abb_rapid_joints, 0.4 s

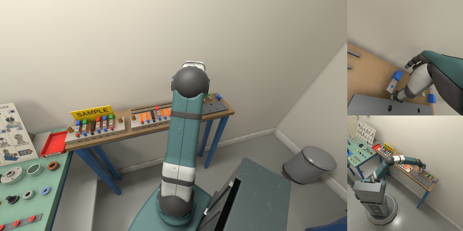R joints 64 27 92 24 -9, 344 -561 65, -8 -5 -100, 55 -84 0, 54, tips 15 0 124, 16 94 126, 6 44 74. Torso joints 544. Base. Head -53 44. Camera -11 107 600, 43 -57 -69, -80 -60 0
MoveAbsJ [64.0,27.0,91.9,23.9,-8.9], vmax, fine, tool0;
g_MoveTo 54.2;
Set_thumb [15.0,-0.3,124.2];
Set_index [15.5,94.0,125.5];
Set_middle [6.5,43.7,74.1];
Set_torso [543.8];
Set_base [0.0,0.0,0.0];
Set_head [-52.9,44.0];

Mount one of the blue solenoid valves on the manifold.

MoveAbsJ [64.1,28.9,93.9,19.8,-9.0], vmax, fine, tool0;
g_MoveTo 54.5;
Set_thumb [15.2,-0.9,124.1];
Set_index [15.6,93.8,125.5];
Set_middle [6.5,43.8,73.9];
